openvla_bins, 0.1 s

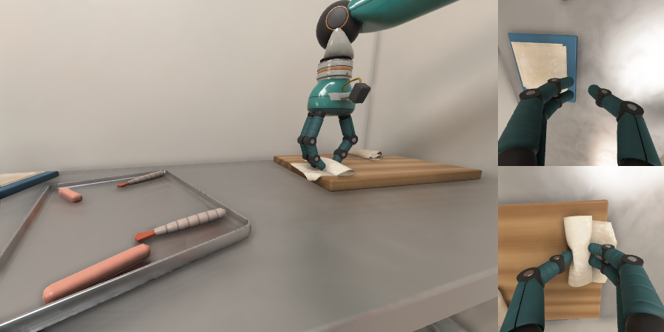R 153 -10 386, 0 98 20, -97 4 -22, 22, tips 0 -21 145, 12 18 146, -12 19 146. L -423 -20 203, -6 92 40, 29 40 -87, 21, tips 0 20 145, 12 -19 147, -12 -18 147. Base. Head -18 12. Camera 958, 0 -98 -21

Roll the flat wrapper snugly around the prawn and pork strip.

128 128 128 128 128 128 52 128 125 128 128 131 128 128 132 128 128 128 128 128 128 128 42 128 128 128 128 128 128 128 128 128 128 128 128 128 128
